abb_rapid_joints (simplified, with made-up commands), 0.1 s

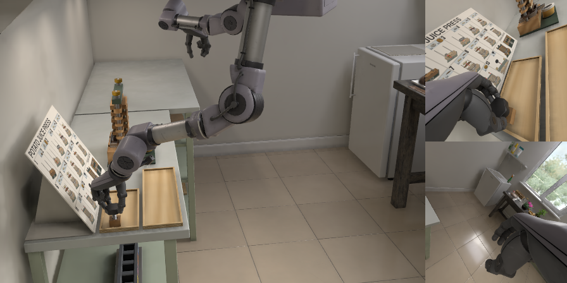R joints 44 13 47 -25 -109 112, 539 -491 330, 0 0 -100, -60 -80 0, 39, tips 14 20 124, 23 74 125, 5 73 126, -11 40 66, -27 38 59. L joints -2 15 74 35 -39 -30, 432 360 65, 0 0 -100, -97 26 0, 38, tips 15 -21 124, 23 -74 125, 5 -74 125, -11 -40 65, -27 -38 59. Torso joints 710. Base. Camera -310 1381 757, 36 -85 -37, -92 -38 -2
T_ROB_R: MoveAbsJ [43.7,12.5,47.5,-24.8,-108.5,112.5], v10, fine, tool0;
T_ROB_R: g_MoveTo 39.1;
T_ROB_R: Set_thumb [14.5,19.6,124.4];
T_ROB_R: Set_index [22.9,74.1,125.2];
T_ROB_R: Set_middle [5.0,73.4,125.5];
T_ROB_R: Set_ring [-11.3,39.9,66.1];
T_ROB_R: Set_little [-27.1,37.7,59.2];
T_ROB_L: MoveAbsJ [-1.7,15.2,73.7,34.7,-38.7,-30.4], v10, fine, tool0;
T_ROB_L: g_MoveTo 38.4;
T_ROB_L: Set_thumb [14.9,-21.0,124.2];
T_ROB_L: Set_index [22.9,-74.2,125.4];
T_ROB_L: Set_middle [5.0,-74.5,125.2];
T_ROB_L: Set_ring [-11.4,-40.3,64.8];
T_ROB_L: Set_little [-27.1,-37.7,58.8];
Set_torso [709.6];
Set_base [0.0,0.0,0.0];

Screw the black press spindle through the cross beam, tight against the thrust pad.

T_ROB_R: g_MoveTo 39.7;
T_ROB_R: Set_thumb [14.6,19.5,124.4];
T_ROB_R: Set_index [22.7,74.1,125.2];
T_ROB_R: Set_middle [5.0,73.5,125.6];
T_ROB_R: Set_ring [-11.3,39.9,66.2];
T_ROB_R: Set_little [-27.3,37.6,59.3];
T_ROB_L: g_MoveTo 22.1;
T_ROB_L: Set_thumb [17.8,-49.1,115.4];
T_ROB_L: Set_index [21.9,-59.8,121.9];
T_ROB_L: Set_middle [5.0,-60.5,120.3];
T_ROB_L: Set_ring [-11.4,-40.3,61.8];
T_ROB_L: Set_little [-27.1,-37.7,56.4];
Set_base [-0.1,0.2,0.0];
